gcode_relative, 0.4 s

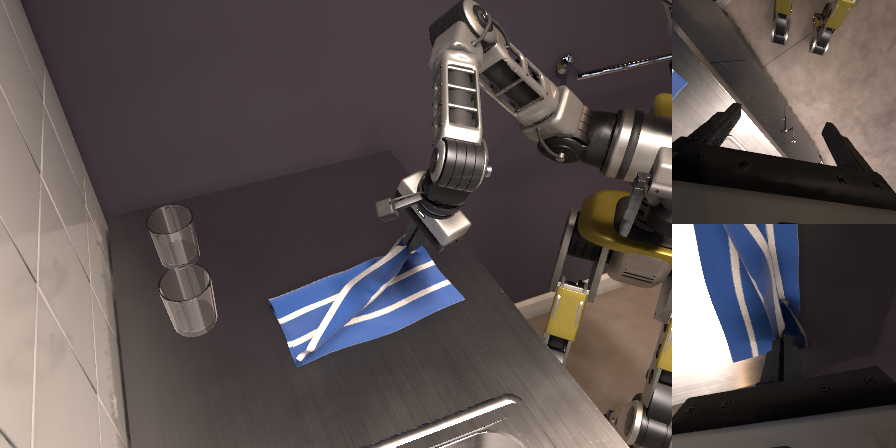R 384 -404 1010, -21 -30 -93, -46 -81 37, 3. L 337 -55 1102, 0 0 -100, 0 100 0, 110. Camera 1040 -223 1637, -68 -33 -66, -41 91 -3

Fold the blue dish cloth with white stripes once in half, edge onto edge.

T1 G91 G1 X0.1 Y33.4 Z-14.3 A-4.3 B0.8 C-8.9 S5.6
